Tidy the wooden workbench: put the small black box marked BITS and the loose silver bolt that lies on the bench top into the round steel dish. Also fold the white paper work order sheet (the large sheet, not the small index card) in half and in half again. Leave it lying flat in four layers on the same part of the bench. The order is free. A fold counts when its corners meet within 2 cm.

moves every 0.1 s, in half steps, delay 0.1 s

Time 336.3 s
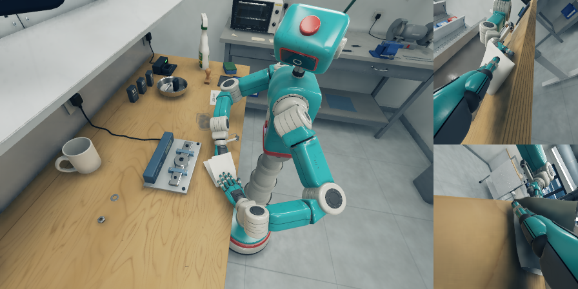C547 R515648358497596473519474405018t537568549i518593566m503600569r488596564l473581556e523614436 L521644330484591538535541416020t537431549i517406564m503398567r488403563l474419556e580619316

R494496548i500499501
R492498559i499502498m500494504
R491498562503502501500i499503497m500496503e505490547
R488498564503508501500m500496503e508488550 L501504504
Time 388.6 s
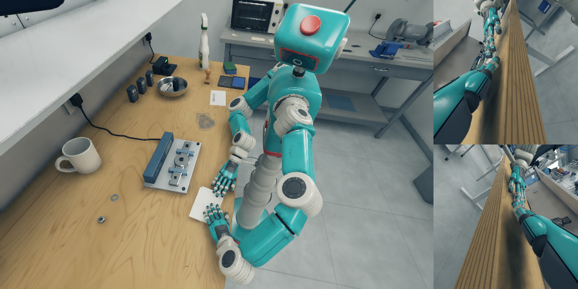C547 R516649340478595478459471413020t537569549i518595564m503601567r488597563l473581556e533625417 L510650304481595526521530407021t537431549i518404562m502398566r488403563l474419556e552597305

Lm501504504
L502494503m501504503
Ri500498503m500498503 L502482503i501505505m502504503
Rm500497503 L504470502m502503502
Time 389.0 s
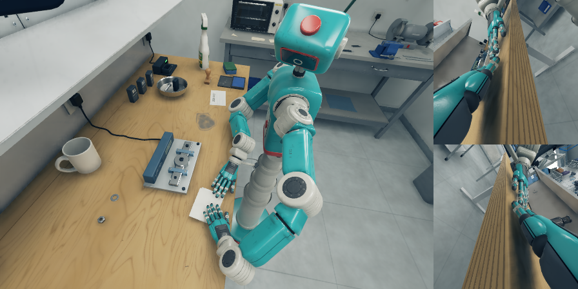C547 R516650340478595478459470414021t537569549i518596562m503603565r488597563l473581556e533625417 L510649304481595526521530407018t537431549i518406565m502400569r488403563l474419556e554597305

Ri500497504 L504460499i500501501m501500499
R504494502m500496504 L500456486i500497497m500497496
R502482503i500496504m501496504 L495458465i500496496
R501470502i500497504m501496504 L495470467m499496496
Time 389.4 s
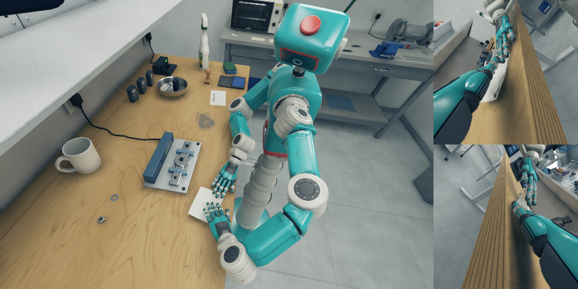C547 R517649340478595478459470414020t537569549i518595564m502601567r488597563l473581556e533624417 L509641301481595526521529407016t537431549i518408566m504403572r488403563l474419556e553596305

R501464502i500499500m501499501e487478495 L498484487
R506464513i500501499m500501499
R510468529m500502498 Lm500498497
R512474543i500499500 L506496505
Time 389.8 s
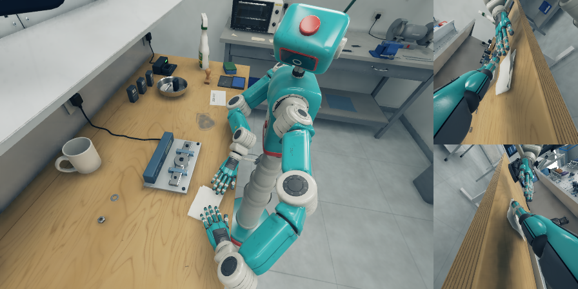C547 R517642341478595478459471414018t537569549i517593567m503600568r488597563l473581556e530622419 L508639297481595526521529407019t537431549i518405564m503400569r488403563l474419556e551595306

R513480551i500502497
R511486541
R506492520
hold
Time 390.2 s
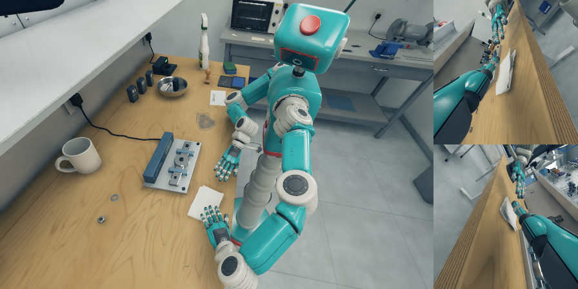C547 R518639349478595478459471414018t537569549i517592567m503601567r488597563l473581556e529622425 L508639298481595526521529407019t537431549i518405564m503400569r488403563l474419556e551595306

hold
R504500502
hold
hold
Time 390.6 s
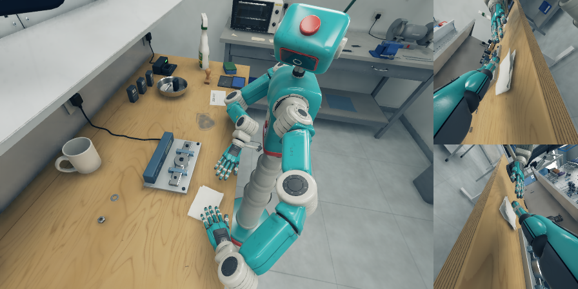C547 R519639350478595478459471414018t537569549i517593567m503601567r488597563l473581556e529622426 L508639297481595526521529407019t537431549i518405564m503400569r488403563l474419556e551595306

hold
R478508479500492500500
R455518458500484500500
R452524458500484500500 L503496505
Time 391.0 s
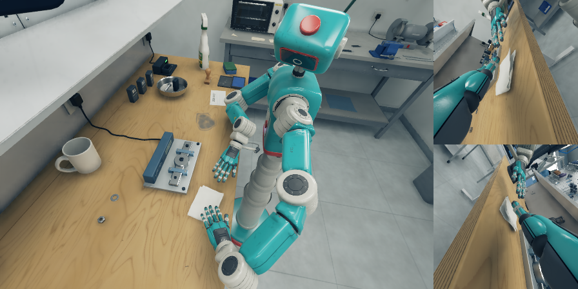C547 R514641345480595477464471411018t537569549i517593566m503601567r488597563l473581556e528620423 L508639298481595525521529407019t537431549i518405564m503400569r488403563l474419556e551595306

R464526469500486500500 L509496506500498500500
R483528485 L525496512502486499500
R498528497498498501500 L543494517502472499500
R504524502 L553492517502464499500
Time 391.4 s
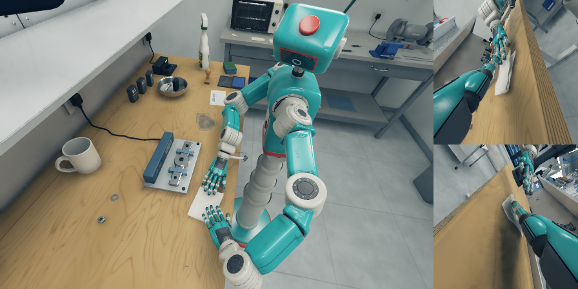C547 R508647341481595476470471409018t537569549i517593566m503601567r488597563l473581556e529619419 L512639299479595524530530409019t537431549i518405564m503400569r488403563l474419556e561598305

R505520504 L555494516501462497500
R502512503 L550496517501462497500
Ri501500500 L547496516502462499500
R510502500i501500500 L547496516502464499500
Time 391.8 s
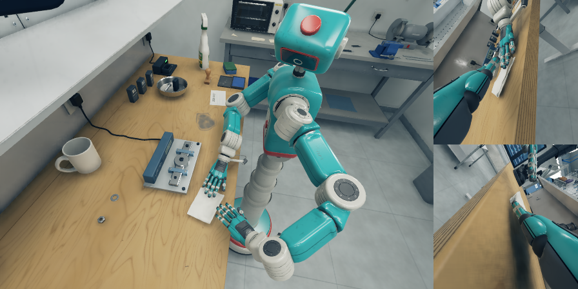C547 R509649341481595475470470410020t537569549i517595563m503601566r488597563l473581556e530621419 L522638302475595518555530422019t537431549i518405564m503400569r488403563l474419556e580599309

R519500499i501500500 L547498516502466499500
R528500498i502499499 L545500520502470499500
R534500496i502499499m500499502 L541502525502478499500
R538500496i502499499 L537504530
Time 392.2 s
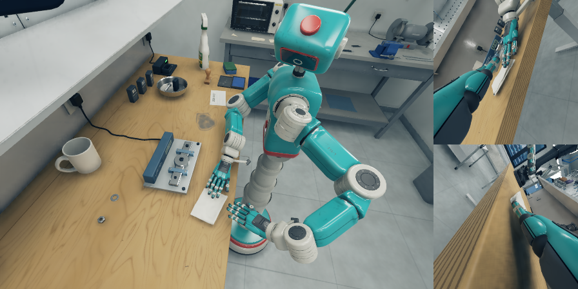C547 R513649340481595475469470410020t537569549i517596563m503602566r488597563l473581556e531623418 L531638305472595514570530435019t537431549i518405564m503400569r488403563l474419556e594598316

R538500496i502499499e507506493 L532508534e525466515
R537500497i503499499 L529510536e511432505
R534500496i503499498 L527510532e496426498
R523500499i503500497m499498502 L519506521e494454499
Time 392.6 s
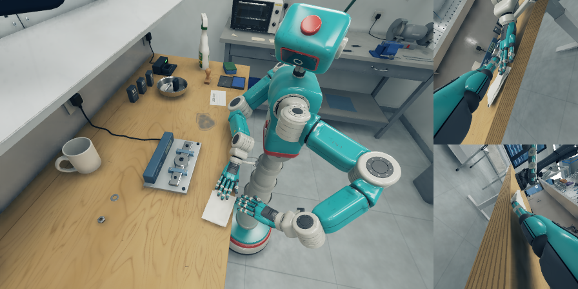C547 R520649339481595475469470410021t537569549i518596563m503602566r488597563l473581556e533624418 L537640312472595514571530436019t537431549i518405564m503400569r488403563l474419556e597587318

Ri502500497m499498503
Ri501501497m500497503
Ri499500502
Ri498499504
